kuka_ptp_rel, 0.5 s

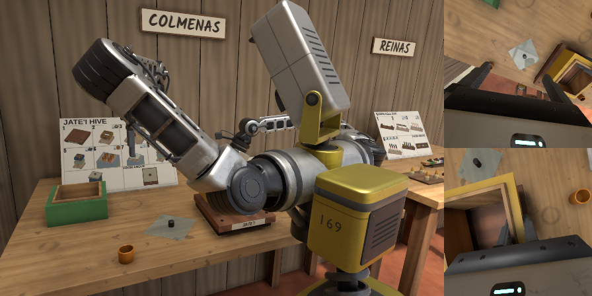R joints 104 35 -100 109 -77 57 -7, 423 -13 934, 10 46 -88, 98 -20 0, 22. L joints -25 138 42 101 -47 88 -142, 397 244 1080, 0 0 -100, 0 -100 0, 110. Torso joints 330. Base. Camera -330 532 1292, 79 -56 -25, -57 -82 4

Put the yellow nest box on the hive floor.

R: PTP_REL {A1 -1.40, A2 -0.23, A3 -0.56, A4 -0.38, A5 -0.66, A6 -0.93, A7 -0.31}
R: GRIP(0.0)
L: PTP_REL {A1 -0.08, A2 0.03, A3 0.00, A4 -0.08, A5 0.00, A6 -0.01, A7 -0.05}
